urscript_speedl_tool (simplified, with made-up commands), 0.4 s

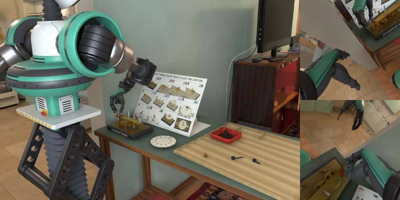R -196 471 1389, 1 100 0, -91 1 42, 18, tips 15 29 125, 24 64 126, 6 62 126, -9 40 66, -21 39 60. L -455 449 1378, 0 100 0, -68 0 -73, 96, tips 15 12 123, 21 -106 124, 4 -106 125, -13 -107 122, -28 -104 102. Base. Camera 1390, -1 29 96, 100 5 0

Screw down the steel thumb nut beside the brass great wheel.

right: speedl(in_tool([0.002, -0.001, 0.001, 0.02, 0.01, 0.85]), a=5)
right: rq_move(250)
right: set_thumb([0.003, 0.025, -0.009])
right: set_index([-0.002, -0.020, -0.005])
right: set_middle([0.000, -0.006, -0.007])
right: set_ring([0.000, 0.000, -0.008])
right: set_little([0.002, 0.000, -0.008])
left: speedl(in_tool([0.000, 0.000, 0.000, 0.00, 0.00, 0.00]), a=5)
left: rq_move(0)
left: set_thumb([0.000, 0.000, 0.000])
left: set_index([0.000, 0.000, 0.000])
left: set_middle([0.000, 0.000, 0.000])
left: set_ring([0.000, 0.000, 0.000])
left: set_little([0.000, 0.000, 0.000])
set_base([0.000, 0.000, 0.000])
